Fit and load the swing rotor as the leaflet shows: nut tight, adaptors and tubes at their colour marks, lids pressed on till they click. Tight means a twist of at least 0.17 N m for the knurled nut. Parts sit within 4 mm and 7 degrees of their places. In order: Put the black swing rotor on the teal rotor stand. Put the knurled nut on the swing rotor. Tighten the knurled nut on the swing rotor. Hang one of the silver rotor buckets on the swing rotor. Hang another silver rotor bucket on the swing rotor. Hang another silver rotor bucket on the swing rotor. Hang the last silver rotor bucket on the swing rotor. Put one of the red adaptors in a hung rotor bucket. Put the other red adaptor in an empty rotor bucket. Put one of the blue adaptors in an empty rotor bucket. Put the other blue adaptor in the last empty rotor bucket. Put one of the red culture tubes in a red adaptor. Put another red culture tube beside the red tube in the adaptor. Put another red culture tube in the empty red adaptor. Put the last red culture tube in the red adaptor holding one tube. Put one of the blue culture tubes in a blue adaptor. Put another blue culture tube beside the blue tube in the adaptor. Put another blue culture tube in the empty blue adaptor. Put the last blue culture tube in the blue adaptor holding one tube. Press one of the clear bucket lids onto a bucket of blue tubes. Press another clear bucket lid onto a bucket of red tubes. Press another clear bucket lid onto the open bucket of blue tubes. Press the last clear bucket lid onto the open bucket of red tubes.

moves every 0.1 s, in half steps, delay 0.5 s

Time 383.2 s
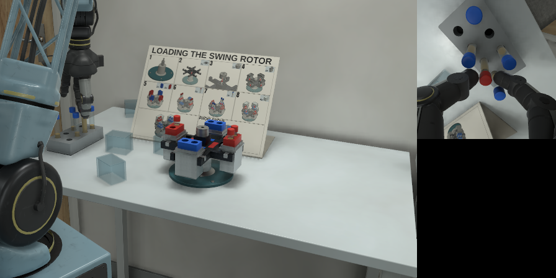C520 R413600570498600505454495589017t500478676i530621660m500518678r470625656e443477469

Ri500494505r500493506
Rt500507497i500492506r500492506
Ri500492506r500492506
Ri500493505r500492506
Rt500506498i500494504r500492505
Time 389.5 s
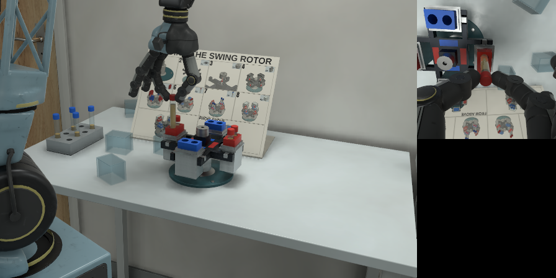C520 R482576530497600502408496539013t500480675i530595677m500516678r470595677e440465430

R501510499
R501510499
R500510500e513502502
R500510500t500507498i500500499m500491497
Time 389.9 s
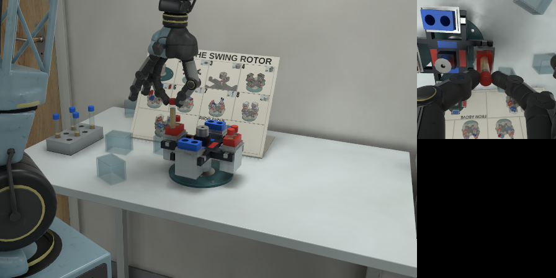C520 R481579530497600502408496539013t500480675i530595677m500516678r470595677e441465431

R501512501
R499512501
R500510500
R500510497
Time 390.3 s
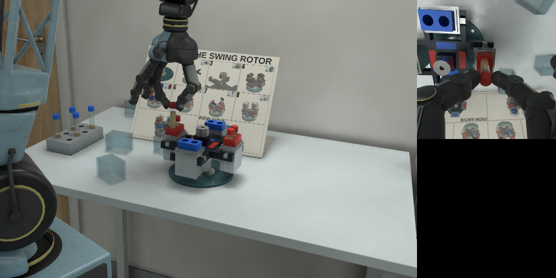C520 R481581529497600502408496539013t500480675i530595677m500516678r470595677e442465431

R499512499
R500512500
R500510500
R500510500
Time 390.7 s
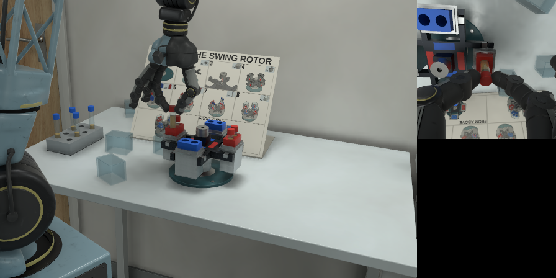C520 R482584530497600502408496539013t500480676i530595676m500516678r470595677e444465432

R500510500
R500512500
R500512500
R500510500
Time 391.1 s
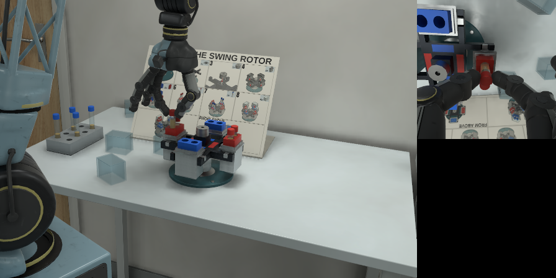C520 R481586529497600502408496539013t500480676i530595676m500516678r470595677e445466432

R500510500
R500510500
R500510500
R500508500
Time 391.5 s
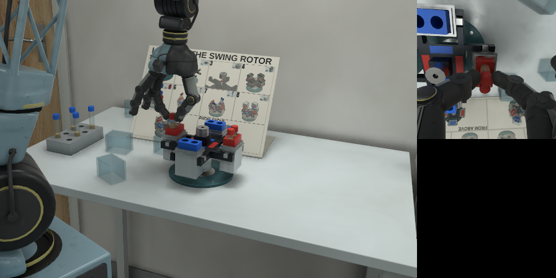C520 R481589529497600502408496539013t500480676i530595676m500516678r470595677e446466433

R501506499
R501504499
R500500500
hold
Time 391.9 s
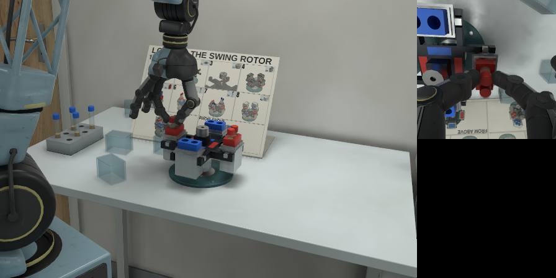C520 R481591530497600502408496539013t500480676i530595676m500516678r470595677e447466434

hold
R500500500
hold
hold
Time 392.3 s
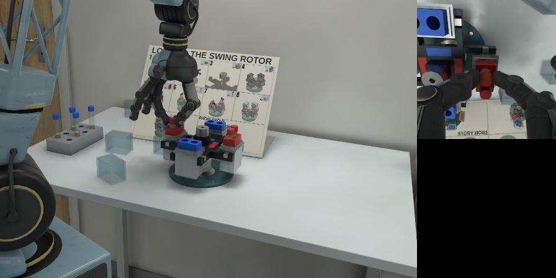C520 R482591529497600502408496539013t500480676i530595676m500516678r470595677e447466434

Rt500504498m500494498
Rt500501500m500499500
Rt500499500m500501500
hold
Rt500499500m500501500
Rt500498500m500501500
Rt500495500m500505500
Rt500494500
Rt500497500i500508496r500509496
Ri500519490r500517491
Rt500501500i500520489r500518489
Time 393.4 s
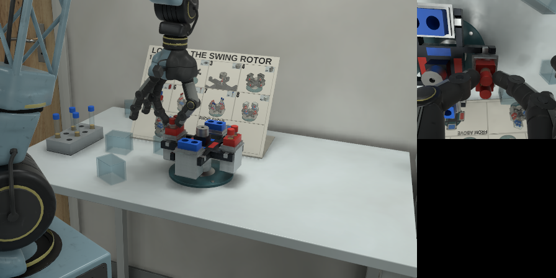C520 R481591530497600502408496539017t500478676i530595676m500518678r470595677e447466434

Ri500516490r500514491
Ri500513490r500512491
Rr500511491
Ri500507494
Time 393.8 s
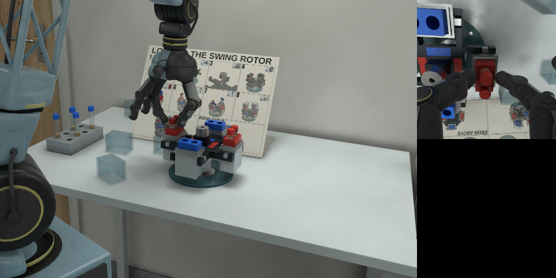C520 R481592530497600502408496539026t500474676i530602672m500523678r470602673e447466434

hold
Rr500503497
R500498500
R499492499
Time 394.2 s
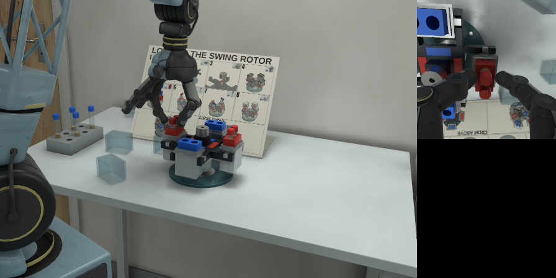C520 R481591530497600502408496539025t500475676i530621660m500523678r470619662e447466434

R499480499r500503497
R499470499r500503497
R497460503
R490452507500504500500r500505496
R475454520500510500500
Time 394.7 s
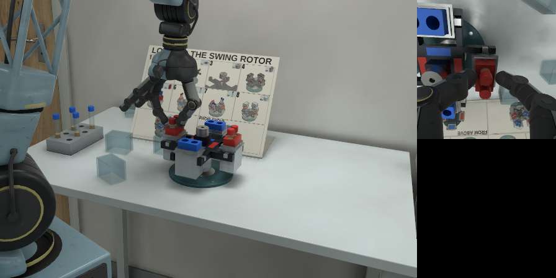C520 R481591530497600502408496539025t500475676i530624657m500523678r470618663e446466434

R451474536499518501500
R437492549499524501500r500505496
R429504553499526501500r500504496
R428506554500526500500
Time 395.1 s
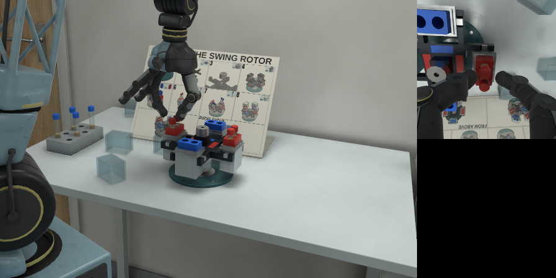C520 R481584530497600502408496540025t500475676i530624657m500523678r470615665e443465431

R428506557501526501500r500504496
R428506554501528501500
R429506553501528501500
R431506552501526501500
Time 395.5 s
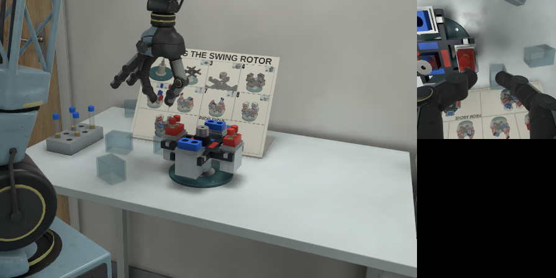C520 R470579538497600502415496553025t500475676i530624657m500523678r470621660e443466435

R433504555503526500500
R431504554503526500500
R426502556501526501500r500505496
R429504553501526501500
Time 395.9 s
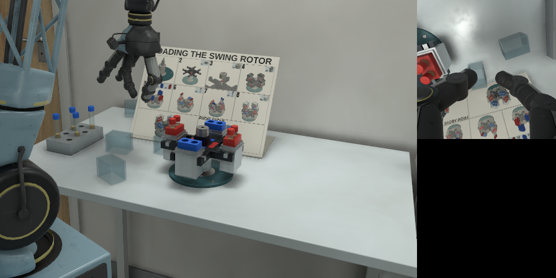C520 R454581550497600502428496569025t500475676i530624657m500523678r470621660e444468443

R435508550503524500500
R440514544503522500500r500501499
R446522538501518501500
R456526532501512501500
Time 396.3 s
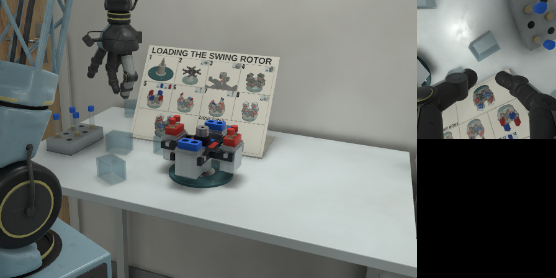C520 R439582562498600503443496582025t500475676i530624657m500523678r470621660e444471453

R469530525503508500500
R478530517503506500500
R482528513
R487522509
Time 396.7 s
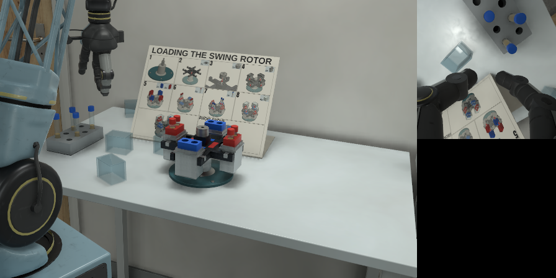C520 R425584572498600504459496591025t500475676i530624657m500523678r470625656e442475463

R491514505500500500500
R494508503
hold
hold
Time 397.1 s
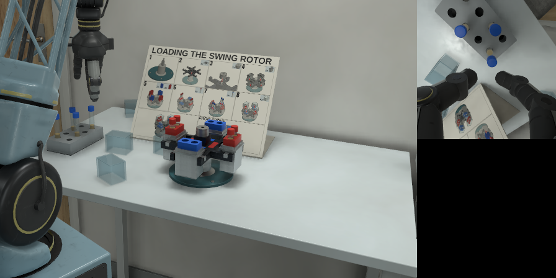C520 R419590577499600505465495593025t500475676i530624657m500523678r470625656e442478470

hold
hold
hold
R500502500
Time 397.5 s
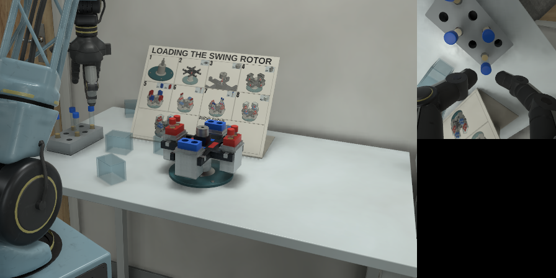C520 R417593578499600505465495593025t500475676i530624657m500523678r470625656e441478471

R500506500
R500508500
R500510500
R499512499
R500512500
R500512500
R501512499
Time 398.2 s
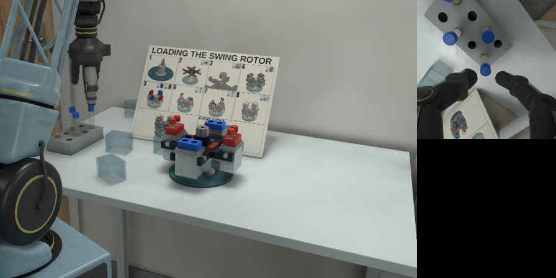C520 R417594578499600505465495593025t500475676i530624657m500523678r470625656e442479472

R501512499
R501510501
R501510501
R500510500
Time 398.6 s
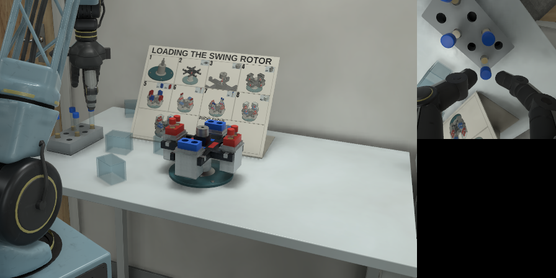C520 R417597579499600505465495593025t500475676i530624657m500523678r470625656e442479473

R500508500
R500504500
R501502499
hold
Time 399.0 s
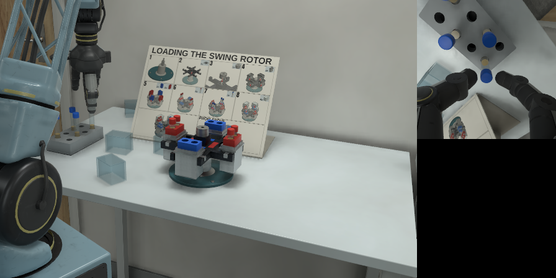C520 R417599579498600505465495593025t500475676i530624657m500523678r470625656e442480474

hold
hold
Rt500503500m500496500
Rt500505500m500494500
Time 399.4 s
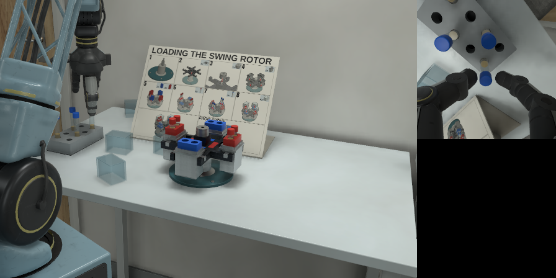C520 R417601579498600505465495593025t500475676i530624657m500523678r470625656e442480474

hold
Rt500505500m500495500
Rt500501500m500498499
Rt500503499i500498502m500494498r500497502
Rt500505498i500493506m500489496r500493506
Rt500506498m500489496r500493506
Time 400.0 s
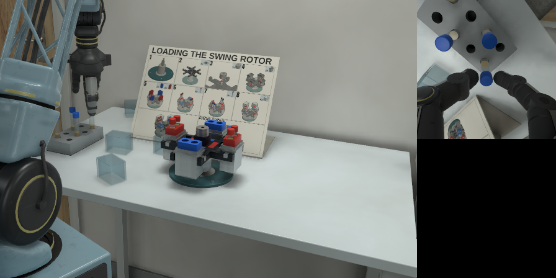C520 R417601579499600505465495593017t500478676i530624657m500518679r470625656e442480474

Rt500507498i500492506m500489496r500492506
Ri500492506r500492506
Ri500492506r500492506
Ri500492505r500492505
Ri500492505r500492505
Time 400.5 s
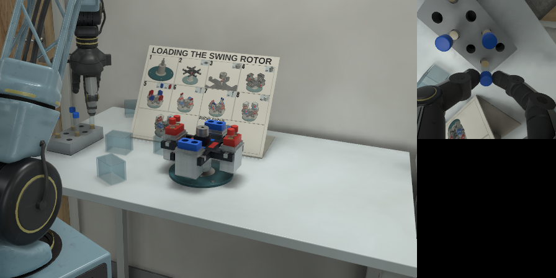C520 R417601579499600505465495593014t500479676i530621660m500516678r470621660e442480474

Ri500492505r500492505
Ri500492505r500492505
R500498500i500492504r500492505
R500492500
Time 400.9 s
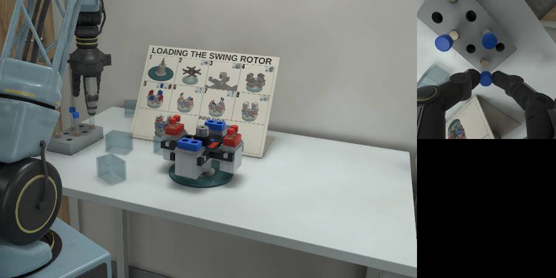C520 R417601579499600505465495593013t500480676i530612667m500516678r470612667e442480474

R499484499
R499476499i500496501
R500468500
R500460503
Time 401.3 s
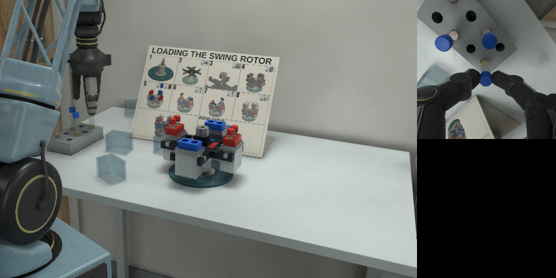C520 R417601579499600505465495593013t500480676i530602673m500516678r470602673e442480474

R500450500
R500440500
R506432497500502500500
R522430491499506501500
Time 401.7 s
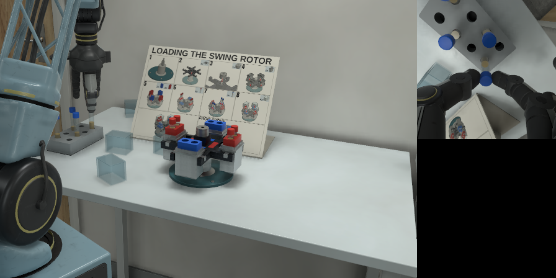C520 R417597578499600505465495593013t500480676i530596676m500516678r470598675e442479472

R539432484499508501500
R559442476500512500500
R572454473500514500500
R577460471500514500500
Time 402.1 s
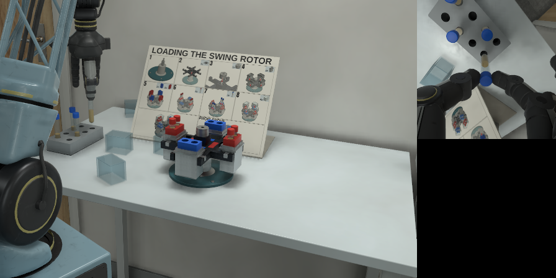C520 R417585579498600505465495593013t500480676i530594676m500516678r470598675e440476468

R578464470499514499500
R579466469497516500500
R584472467499518501500
R587480468500520500500
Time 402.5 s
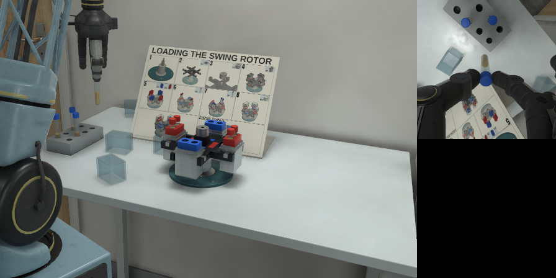C520 R427572575499600506472494596013t500480676i530594676m500516678r470598675e441472459

R585488466499520499500
R584494465499520499500
R585496463499520499500
R584498465500520500500
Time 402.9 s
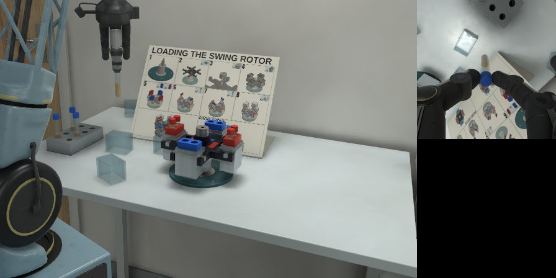C520 R444564568499600505483495598013t500480676i530594676m500516678r470598675e442470451

R585500469500522500500
R585500469499522499500
R584498468499520499500
R581496467500520500500
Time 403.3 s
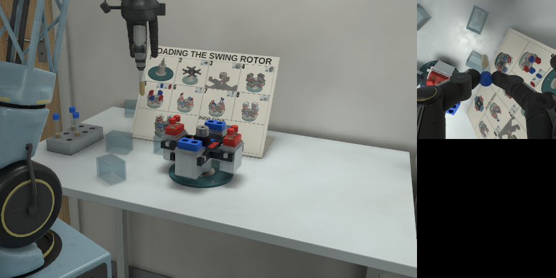C520 R462562561500600505498495600013t500480676i530594676m500516678r470598675e443468445

R579496469500520500500
R574496471499518499500
R569498472499516499500
R562498476500516500500
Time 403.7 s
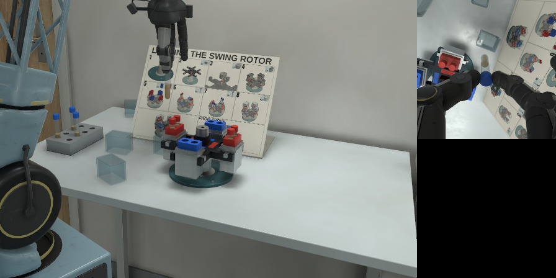C520 R481562554500600505514495599013t500480676i530594676m500516678r470598675e445468443

R556502479500514500500
R548514481500510497500
R536524483500508497500e517504498
R523530490499506499500
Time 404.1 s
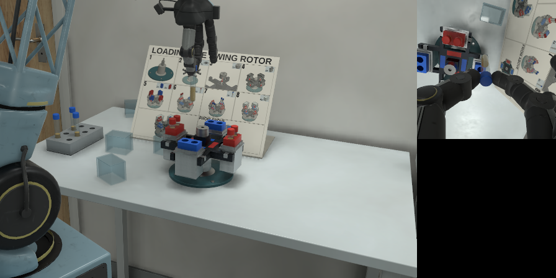C520 R497561547501600505527495596013t500480676i530594676m500516678r470598675e448468442

R514530495500504500500
R506528497
R504522496
R503516497
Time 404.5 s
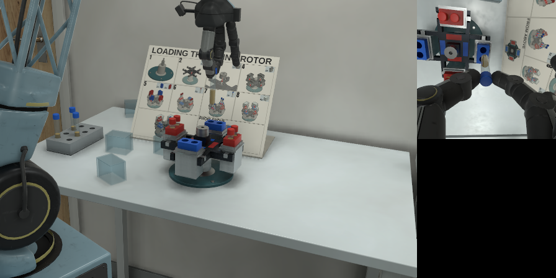C520 R509563543502600505536495593013t500480676i530594676m500516678r470598675e451469441

R501510499
hold
hold
hold
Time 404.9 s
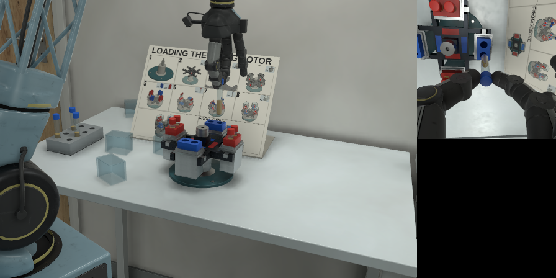C520 R511569541502600505539495592013t500480676i530594676m500516678r470598675e453470442

hold
R499502501
R499504501
R500506500497500500500
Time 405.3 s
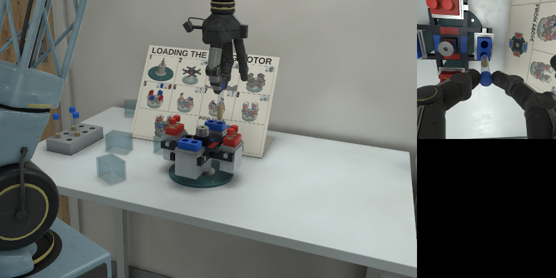C520 R512571541502600505539495592013t500480676i530594676m500516678r470598675e454470442

R500508500
R501510501
R500510500
R501510499
R500510500
R500510500t500507497m500491497
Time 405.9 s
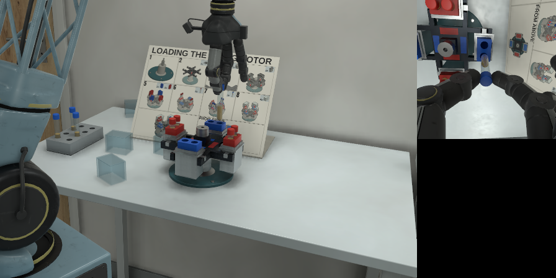C520 R512572541502600504539496592013t500480676i530594676m500516678r470598675e454470443

R499510499
R500510497
R501512499
R500512500
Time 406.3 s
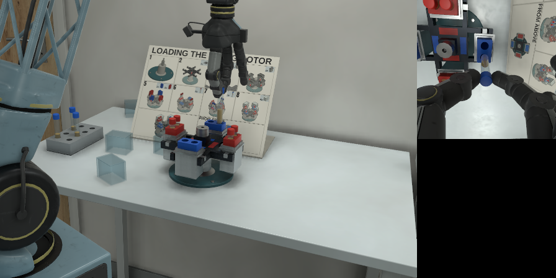C520 R512574541502600504539496592013t500480676i530594676m500516678r470598675e455470444

R500512500
R499512499
R500512500
R499512501
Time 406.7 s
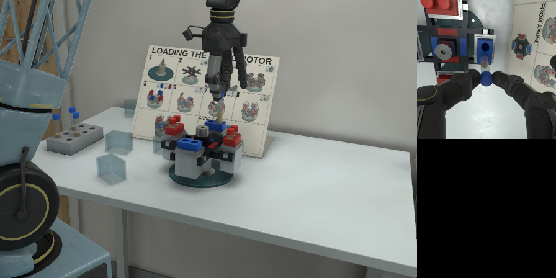C520 R512577541502600504539496592013t500480675i530594676m500517678r470598675e455471444

R500512500
R500510500
R500510500
R500510500
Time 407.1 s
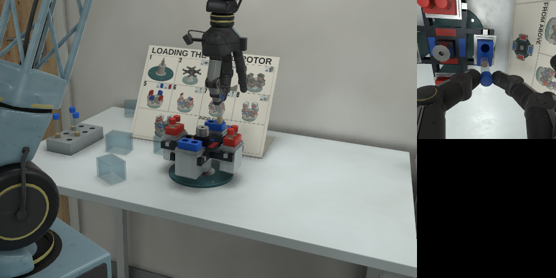C520 R512579541502600504539496592013t500480675i530594676m500517678r470598675e456471445

R499512499
R499512499
R500512500
R500512500
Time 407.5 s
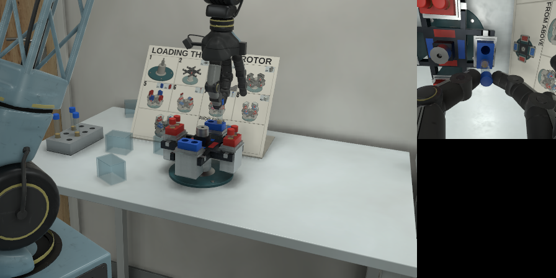C520 R512582541502600504539496592013t500480675i530594676m500517678r470598675e456471445

R500510500
R500510500
R500510500
R500510500
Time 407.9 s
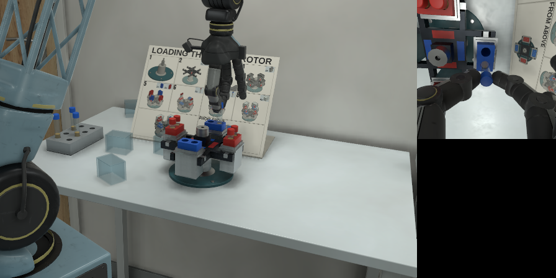C520 R512584541502600504539496592013t500480675i530594676m500517678r470598675e457472446

R500510500
R500512500
R500512500
R500510500
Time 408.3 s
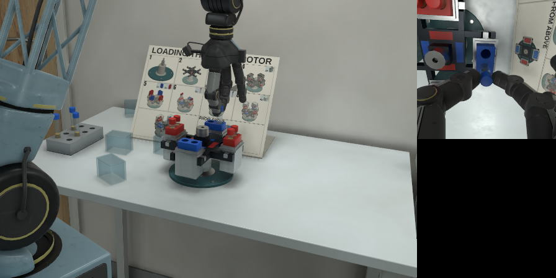C520 R512587541502600504539496592013t500480675i530594676m500517678r470598675e458472447

R500510500
R500510500
R500510500
R500506500
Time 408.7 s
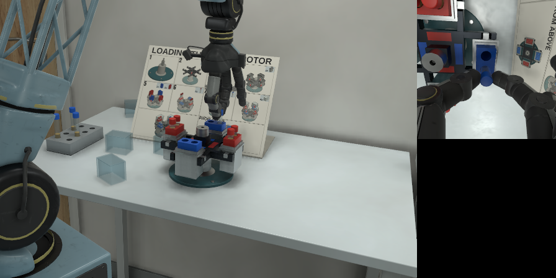C520 R512589541502600504539496592013t500480675i530594676m500517678r470598675e458472447

R500504500
hold
hold
R500500500
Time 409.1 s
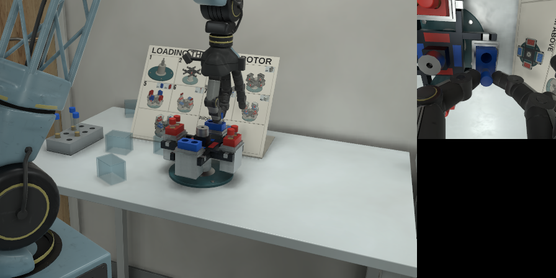C520 R512591541502600504539496592013t500480675i530594676m500517678r470598675e459473448

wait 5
Rt500503499m500495498
Rt500501500m500499500
Rt500499500m500501500
hold
Rt500499500m500501500
Rt500498500i500502499m500501500r500502499
Rt500495500i500504498m500505500r500503498
Rt500493500i500516491r500514491
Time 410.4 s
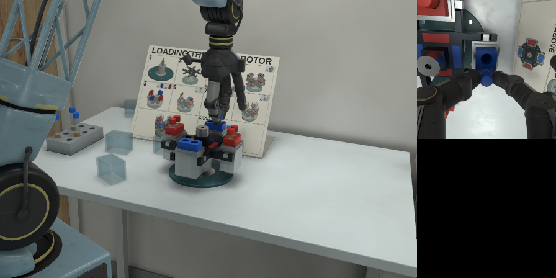C520 R512592541502600504539496592016t500479676i530594676m500518679r470598675e459473448

Rt500496500i500520489r500515490
Rt500499500i500517490r500516489
Ri500515490r500514490
Ri500510492m500500499r500510492
Ri500508494r500507494
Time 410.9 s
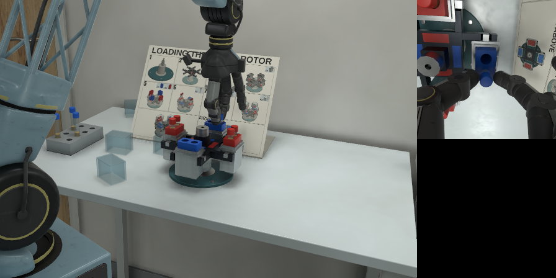C520 R512592542502600504539496592023t500476676i530599674m500522679r470602673e459473448

Ri500504496r500504497
Rr500503498
hold
Ri500505496
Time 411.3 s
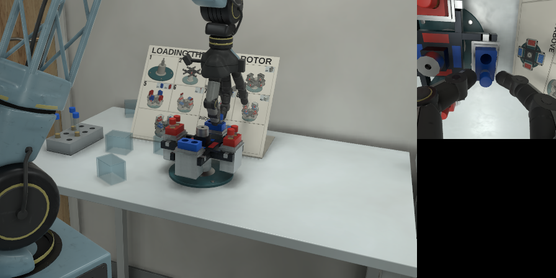C520 R512592542502600504539496592026t500474676i530620661m500523679r470620661e459473448

R500496500i500505496
R500490500
R500480500
R500468500
